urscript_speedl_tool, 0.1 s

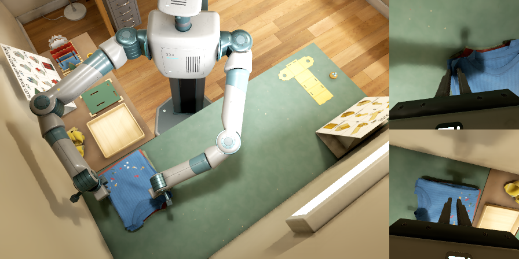R -402 1250 169, 0 100 0, -60 0 80, 16. L -139 1384 183, 0 100 0, -82 0 -57, 20. Base. Camera 1452, 1 94 35, 100 -1 0

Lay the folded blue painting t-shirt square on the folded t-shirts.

speedl(in_tool([0.000, 0.000, 0.000, 0.00, 0.00, 0.00]), a=5) # right
rq_move(223) # right
speedl(in_tool([0.004, -0.049, 0.003, 0.00, 0.00, 0.00]), a=5) # left
rq_move(216) # left
set_base([0.000, 0.000, 0.00])
